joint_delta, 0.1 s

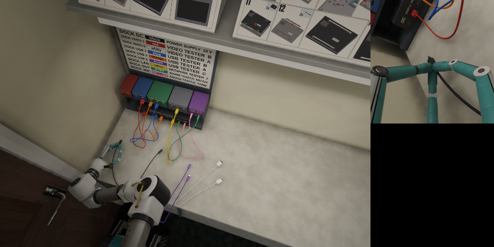R joints 71 -1 -129 96 6 -90 -52, 574 158 56, 88 3 -46, -46 -2 -89, 0, tips 0 -6 199, 7 3 199, -4 3 200. Torso joints 470. Base. Camera 300 -313 1097, 44 15 -88, 34 -94 1

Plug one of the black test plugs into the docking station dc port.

R488510506407454594484501t500504499i496498498m506496498 T501 B500500500
